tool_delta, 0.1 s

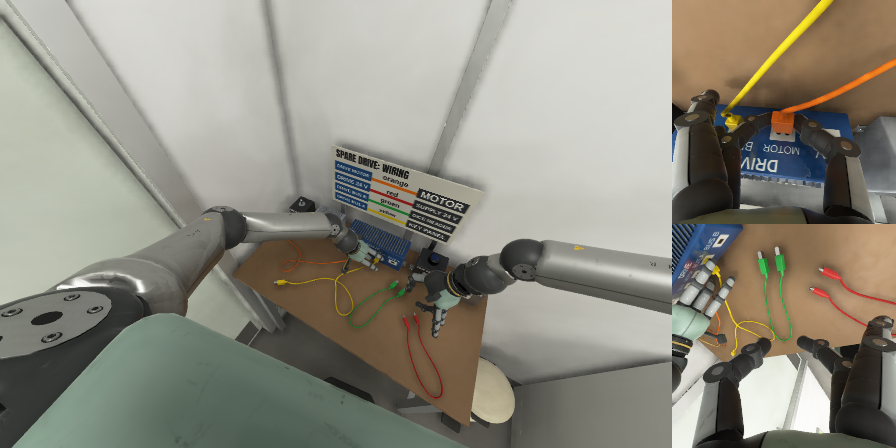R 228 630 262, -33 93 19, 51 34 -79, 29, tips 0 -24 145, 23 96 135, 0 23 146, -23 103 129. L 101 770 494, 31 89 34, -82 7 58, 17, tips 0 18 143, 23 -78 145, 0 -17 146, -23 -80 144. Base. Camera 814, 0 76 65, 100 0 0

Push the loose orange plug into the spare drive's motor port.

R500500500t500499500i500505496m500500500r500500500 L497501502500500500485t500475488i500499500m500539477r500499500 B500500500
